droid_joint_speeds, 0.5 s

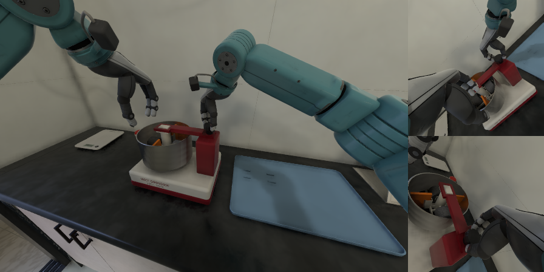R joints 116 13 -74 76 72 -87 45, 605 -15 265, 0 0 -100, 96 29 0, 34, tips 12 21 124, 21 69 125, 4 70 125. L joints 119 37 -61 101 84 -101 45, 509 151 331, 0 0 -100, -96 29 0, 50, tips 15 -14 124, 21 -79 125, 4 -79 125. Torso joints 222. Base. Head 0 29. Camera 195 1 452, 87 0 -49, 0 -100 0

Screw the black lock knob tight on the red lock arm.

[-0.01, 0.00, 0.00, 0.02, -0.03, -0.01, 0.06, 0.80, 0.003, 0.002, 0.000, 0.000, 0.000, 0.000, 0.000, 0.000, 0.000, 0.00, 0.00, 0.00, 0.00, 0.00, 0.00, 0.00, 0.48, 0.000, 0.000, 0.000, 0.000, 0.000, 0.000, 0.000, 0.000, 0.000, 0.000, 0.000, 0.000, 0.000, 0.00, 0.00]
